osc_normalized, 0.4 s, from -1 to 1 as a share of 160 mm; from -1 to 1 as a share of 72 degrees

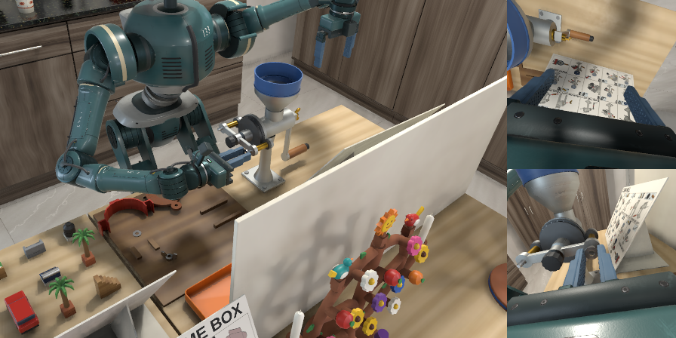R 473 -70 976, 0 100 -1, 100 0 1, 20. L 440 265 1150, 0 0 -100, 0 100 0, 110. Base. Camera 1192 -697 1682, -58 54 -62, 64 77 7

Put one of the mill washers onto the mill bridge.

[0.000, 0.025, 0.000, 0.003, 0.002, 0.000, 0.73, 0.000, 0.000, 0.000, 0.000, 0.000, 0.000, -1.00, 0.000, 0.000, 0.000]
